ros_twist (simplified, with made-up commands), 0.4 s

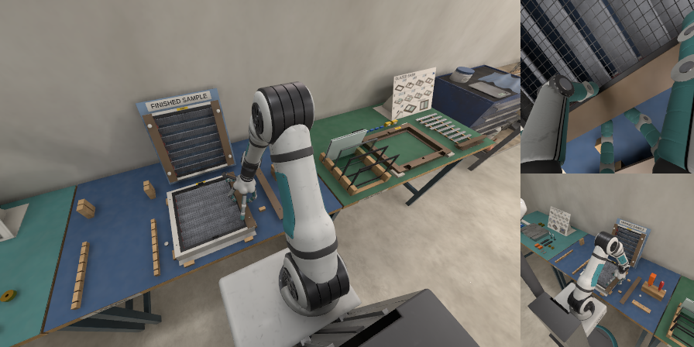R 517 36 54, 2 24 -97, -1 -97 -24, 49, tips 0 -32 146, 112 -36 129, 19 26 146, -19 26 147, -112 -37 129. Base. Camera 13 156 846, 59 -26 -77, -40 -92 0

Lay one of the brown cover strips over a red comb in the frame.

twist: {linear: {x: 0.000, y: 0.013, z: 0.002}, angular: {x: 0.00, y: 0.00, z: 0.00}}
gripper: {position: 0.049}
thumb: {thumb_x: 0.000, thumb_y: 0.000, thumb_z: 0.000}
index: {index_x: 0.000, index_y: 0.000, index_z: 0.000}
middle: {middle_x: 0.000, middle_y: 0.000, middle_z: 0.000}
ring: {ring_x: 0.000, ring_y: 0.000, ring_z: 0.000}
little: {little_x: 0.000, little_y: 0.000, little_z: 0.000}
cmd_vel: {linear: {x: 0.000, y: 0.000}, angular: {z: 0.000}}
